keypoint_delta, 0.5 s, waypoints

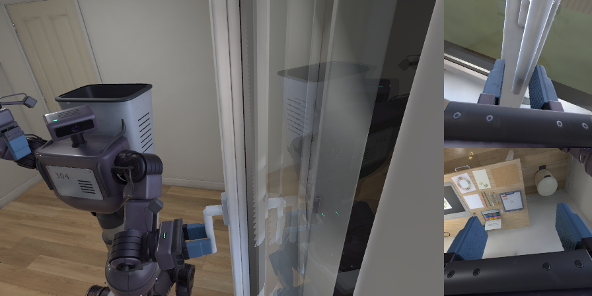R -561 264 552, 0 100 0, 97 0 -25, 94. L -70 446 405, 100 -1 10, 10 0 -100, 35. Camera 1781, -4 47 88, 100 7 0

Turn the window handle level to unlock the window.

R500500500 L521504500499499509501500490
